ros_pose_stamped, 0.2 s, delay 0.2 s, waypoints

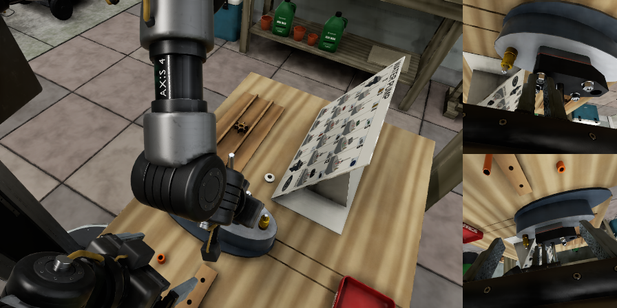R 466 -8 992, 17 56 -81, -96 29 0, 110. L 543 159 948, 9 46 -88, -98 18 0, 12. Base. Camera 602 -128 1468, -18 61 -77, 94 34 5
right_pose: {position: {x: 0.4658, y: -0.0077, z: 0.9918}, orientation: {x: -0.566, y: 0.764, z: 0.184, w: 0.250}}
right_gripper: {position: 0.1096}
left_pose: {position: {x: 0.5434, y: 0.1588, z: 0.9476}, orientation: {x: -0.621, y: 0.745, z: 0.155, w: 0.187}}
left_gripper: {position: 0.0121}
base: {forward: 0.0000, left: 0.0000, turn_left: 0.000}

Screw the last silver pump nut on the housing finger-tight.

right_pose: {position: {x: 0.4654, y: -0.0067, z: 0.9925}, orientation: {x: -0.567, y: 0.764, z: 0.182, w: 0.250}}
left_pose: {position: {x: 0.5433, y: 0.1589, z: 0.9476}, orientation: {x: -0.626, y: 0.741, z: 0.157, w: 0.186}}
left_gripper: {position: 0.0221}
